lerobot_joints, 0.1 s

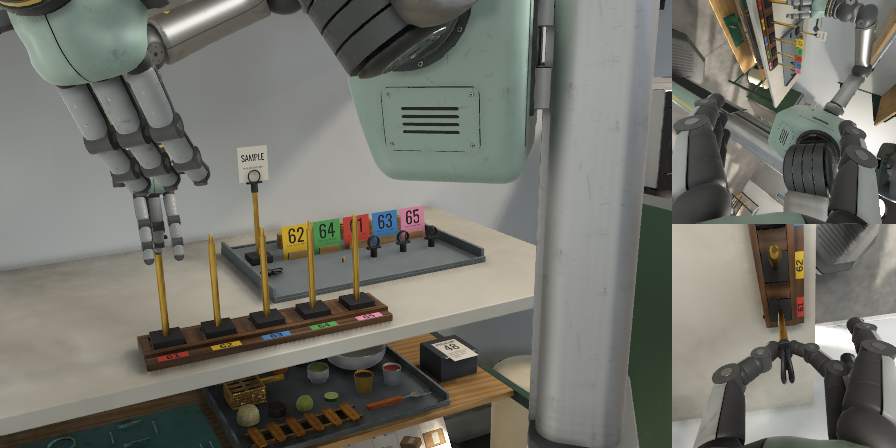R joints 102 23 -117 90 -66 13 26, 554 -120 197, -3 5 -100, -66 75 6, 6, tips 0 -12 144, 23 77 145, 0 12 145, -23 77 145. L joints 56 142 -62 129 -41 84 -132, 206 367 495, 11 -88 -47, 24 -44 87, 126, tips 0 76 145, 23 -74 147, 0 -74 147, -23 -74 147. Torso joints 898. Base. Camera -89 827 527, 32 -91 -27, -95 -32 -3
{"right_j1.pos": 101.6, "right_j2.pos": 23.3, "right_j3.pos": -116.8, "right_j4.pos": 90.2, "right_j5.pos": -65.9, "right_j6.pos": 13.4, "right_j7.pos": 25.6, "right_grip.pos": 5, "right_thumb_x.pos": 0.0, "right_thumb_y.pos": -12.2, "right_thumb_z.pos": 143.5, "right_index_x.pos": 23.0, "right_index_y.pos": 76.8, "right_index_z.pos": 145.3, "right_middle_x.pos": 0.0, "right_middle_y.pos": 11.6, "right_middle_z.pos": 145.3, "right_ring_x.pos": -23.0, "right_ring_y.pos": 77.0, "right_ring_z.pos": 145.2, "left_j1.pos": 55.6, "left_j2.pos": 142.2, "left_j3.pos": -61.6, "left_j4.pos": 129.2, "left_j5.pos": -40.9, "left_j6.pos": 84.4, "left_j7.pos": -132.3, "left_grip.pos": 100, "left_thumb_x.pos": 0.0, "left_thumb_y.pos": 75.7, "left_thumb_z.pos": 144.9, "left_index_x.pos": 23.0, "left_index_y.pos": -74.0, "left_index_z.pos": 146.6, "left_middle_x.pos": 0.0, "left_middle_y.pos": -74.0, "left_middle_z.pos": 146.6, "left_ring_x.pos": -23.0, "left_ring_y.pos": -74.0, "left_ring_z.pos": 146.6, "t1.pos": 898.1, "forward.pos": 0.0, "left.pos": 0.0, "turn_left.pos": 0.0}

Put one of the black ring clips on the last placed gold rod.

{"right_j1.pos": 101.6, "right_j2.pos": 23.4, "right_j3.pos": -116.8, "right_j4.pos": 90.5, "right_j5.pos": -66.0, "right_j6.pos": 13.3, "right_j7.pos": 25.7, "right_grip.pos": 0, "right_thumb_x.pos": 0.0, "right_thumb_y.pos": -2.7, "right_thumb_z.pos": 139.5, "right_index_x.pos": 23.0, "right_index_y.pos": 77.3, "right_index_z.pos": 145.2, "right_middle_x.pos": 0.0, "right_middle_y.pos": -6.4, "right_middle_z.pos": 136.8, "right_ring_x.pos": -23.0, "right_ring_y.pos": 77.4, "right_ring_z.pos": 145.0, "left_j1.pos": 55.7, "left_j2.pos": 142.3, "left_j3.pos": -61.6, "left_j4.pos": 129.3, "left_j5.pos": -40.9, "left_j6.pos": 84.4, "left_j7.pos": -132.3, "left_grip.pos": 100, "left_thumb_x.pos": 0.0, "left_thumb_y.pos": 75.7, "left_thumb_z.pos": 144.9, "left_index_x.pos": 23.0, "left_index_y.pos": -74.1, "left_index_z.pos": 146.5, "left_middle_x.pos": 0.0, "left_middle_y.pos": -74.1, "left_middle_z.pos": 146.5, "left_ring_x.pos": -23.0, "left_ring_y.pos": -74.1, "left_ring_z.pos": 146.5, "t1.pos": 898.1, "forward.pos": 0.0, "left.pos": -0.1, "turn_left.pos": 0.0}
